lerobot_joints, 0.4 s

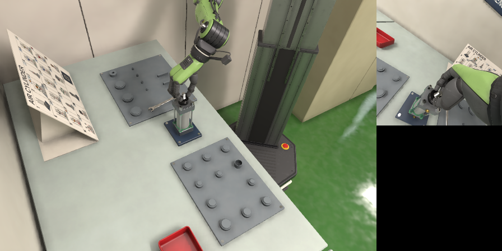R joints -10 34 116 -87 65, 404 -377 180, 0 0 -100, 60 -80 0, 17, tips 15 30 124, 23 62 125, 6 62 125, -10 40 66. Torso joints 937. Base. Camera 1107 -255 881, -63 -9 -77, -18 98 3
{"j1.pos": -9.6, "j2.pos": 33.5, "j3.pos": 116.2, "j4.pos": -86.9, "j5.pos": 64.6, "grip.pos": 17, "thumb_x.pos": 15.3, "thumb_y.pos": 30.4, "thumb_z.pos": 124.4, "index_x.pos": 23.4, "index_y.pos": 61.7, "index_z.pos": 125.3, "middle_x.pos": 6.1, "middle_y.pos": 62.3, "middle_z.pos": 125.0, "ring_x.pos": -9.8, "ring_y.pos": 40.2, "ring_z.pos": 66.4, "t1.pos": 937.4, "forward.pos": 0.0, "left.pos": 0.0, "turn_left.pos": 0.0}

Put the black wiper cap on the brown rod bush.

{"j1.pos": -9.6, "j2.pos": 33.5, "j3.pos": 116.2, "j4.pos": -86.8, "j5.pos": 64.6, "grip.pos": 0, "thumb_x.pos": 16.8, "thumb_y.pos": 49.3, "thumb_z.pos": 117.9, "index_x.pos": 22.0, "index_y.pos": 52.7, "index_z.pos": 122.3, "middle_x.pos": 6.1, "middle_y.pos": 54.0, "middle_z.pos": 121.1, "ring_x.pos": -9.8, "ring_y.pos": 40.2, "ring_z.pos": 62.7, "t1.pos": 937.4, "forward.pos": 0.0, "left.pos": 0.0, "turn_left.pos": 0.0}
